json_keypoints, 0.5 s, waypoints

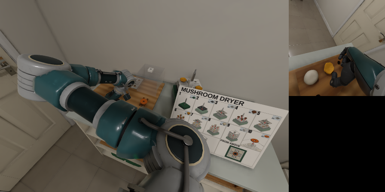R 406 -392 81, -1 -1 -100, 79 62 -2, 30, tips 16 16 107, 16 78 108, 6 43 74, -10 40 66, -21 39 60. Base. Head -68 45. Camera 85 -79 612, 26 -65 -71, -93 -37 0
{"arm": {"points": [407.2, -390.9, 201.5, 385.9, -407.4, 81.9, 425.4, -376.4, 81.1], "thumb": [16.4, 15.6, 107.0], "index": [15.8, 78.2, 108.0], "middle": [6.3, 43.4, 74.0], "ring": [-9.6, 40.1, 65.9], "little": [-21.0, 39.0, 59.5]}, "base": [0.0, 0.0, 0.000], "head": [-1.186, 0.785]}

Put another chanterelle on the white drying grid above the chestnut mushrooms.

{"arm": {"points": [397.5, -388.5, 181.5, 379.5, -405.1, 61.4, 415.6, -370.1, 61.7], "thumb": [16.0, 15.6, 107.2], "index": [15.4, 78.3, 108.0], "middle": [6.3, 43.5, 73.6], "ring": [-9.6, 40.5, 65.3], "little": [-20.7, 38.9, 59.6]}}
